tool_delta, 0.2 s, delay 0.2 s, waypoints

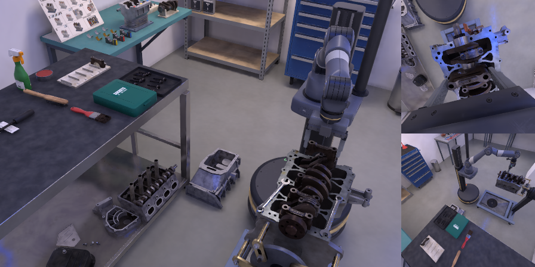R 409 795 1002, 0 100 0, 89 0 -46, 95. Base. Camera 1864, 1 60 80, 100 -2 0

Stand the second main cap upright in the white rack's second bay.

R500500484500500499490 B500500500
